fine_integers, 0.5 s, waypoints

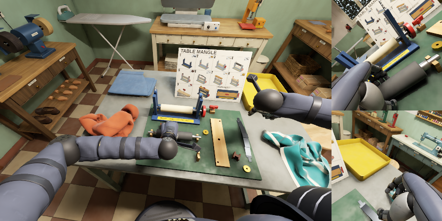R 428 -481 162, 31 -7 -95, 5 -100 9, 23, tips 15 20 124, 15 74 125, 7 44 74, -10 40 66, -21 39 60. L 455 -111 39, 25 -7 -97, -92 28 -26, 46, tips 15 -16 124, 21 -78 126, 4 -76 126, -12 -77 122, -28 -78 109. Base. Camera 127 -14 613, 64 -12 -76, -18 -98 0
42781,-48059,16168,30247,900,4818,2327,1529,2048,12407,1508,7369,12532,664,4381,7412,-965,4041,6618,-2093,3874,5981,45498,-11054,3930,-17623,23862,-3090,4599,1528,-1616,12448,2085,-7788,12585,376,-7641,12577,-1218,-7732,12164,-2775,-7752,10903,0,0,0

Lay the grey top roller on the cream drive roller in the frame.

42736,-48129,16212,30230,774,4820,2361,1541,2030,12408,1425,7433,12595,665,4383,7405,-971,4040,6505,-2066,3867,5977,45501,-11048,3938,-17624,23860,-3091,2107,1830,-5272,11321,2043,-5447,12028,422,-6214,12223,-1223,-6760,12092,-2780,-6843,10902,41,0,-4
